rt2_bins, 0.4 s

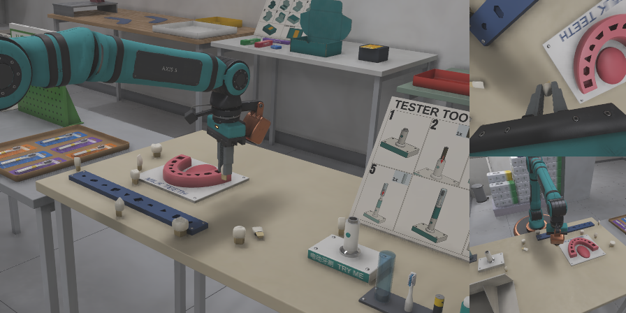R 817 144 881, 0 0 -100, 8 100 0, 16. Camera 93 -993 1404, 52 78 -34, 84 -54 2

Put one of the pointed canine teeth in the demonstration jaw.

0 118 172 127 129 128 98 225
